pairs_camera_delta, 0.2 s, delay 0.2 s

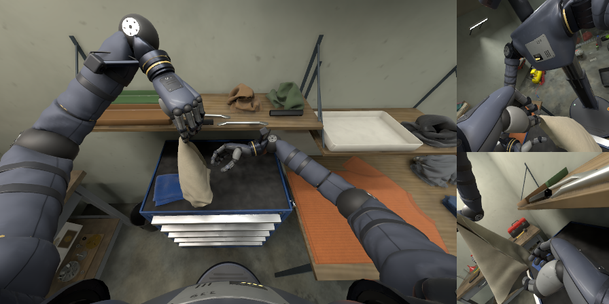R -36 51 571, -63 74 -24, -75 -50 43, 33, tips 15 23 124, 21 71 125, 4 71 125, -12 72 121, -28 74 109. L -106 -42 379, 10 74 67, -67 -45 59, 0, tips 17 -42 125, 23 -54 126, 4 -45 125, -12 -47 122, -28 -49 109. Base. Head 0 49. Camera 1648, 0 -66 -75

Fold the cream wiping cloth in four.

R: position x=-21 y=+19 z=-14 rotation rx=+0.0 ry=+0.1 rz=+0.1 grip=+1 thumb thumb_x=+0 thumb_y=+0 thumb_z=+0 index index_x=+0 index_y=+0 index_z=+0 middle middle_x=+0 middle_y=+0 middle_z=+0 ring ring_x=+0 ring_y=-1 ring_z=+0 little little_x=+0 little_y=+0 little_z=+0 | L: position x=+0 y=+0 z=+0 thumb thumb_x=+1 thumb_y=-24 thumb_z=-10 index index_x=-3 index_y=+15 index_z=-6 middle middle_x=+1 middle_y=+4 middle_z=-2 ring ring_x=+0 ring_y=+0 ring_z=+0 little little_x=+0 little_y=+0 little_z=+0 | head pan=+0.0 tilt=-0.1
